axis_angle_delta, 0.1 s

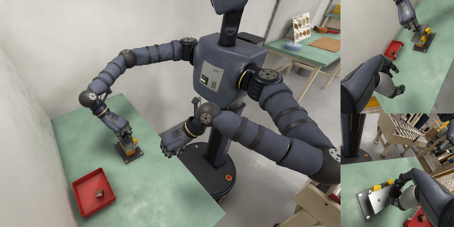R 564 -93 128, 0 0 -100, -59 81 0, 25, tips 16 25 124, 24 63 125, 6 65 125, -10 43 56, -22 41 51. L 466 166 202, 0 0 -100, -84 54 0, 22, tips 15 -21 124, 16 -73 125, 7 -43 74, -10 -40 66, -22 -39 59. Base. Camera 688 466 737, -43 -60 -68, -81 59 -1

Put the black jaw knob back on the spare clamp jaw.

right position: -0.1 0.0 -0.2; gripper: 1.0; thumb: 0.1 1.4 -0.3; index: -0.2 -0.7 -0.2; middle: -0.1 -0.7 -0.2; ring: 0.0 0.0 0.0; little: 0.0 0.0 0.0
left position: 0.0 0.0 0.0; gripper: 2.2; thumb: 0.0 0.0 0.0; index: 0.0 -0.1 0.0; middle: 0.0 -0.1 0.0; ring: 0.0 -0.1 -0.1; little: 0.1 0.0 -0.1
base: 0.0 0.0 0.0
